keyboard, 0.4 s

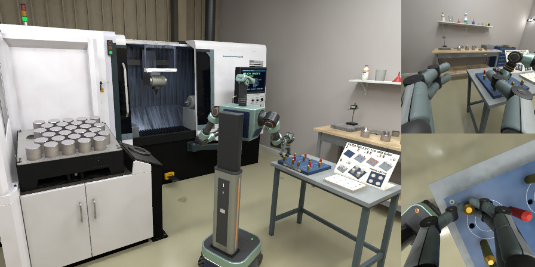R 824 854 2464, -2 95 31, 98 -4 20, 10, tips 0 -16 145, 12 10 146, -12 14 147. L 487 598 2593, 97 0 25, 25 1 -97, 66, tips 0 42 145, 12 -41 147, -12 -41 147. Base. Camera 926, 0 25 97, 100 -2 0

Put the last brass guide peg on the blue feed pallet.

R> f1 x10 thumb 0 -7 2 index 0 3 1 middle 0 7 2
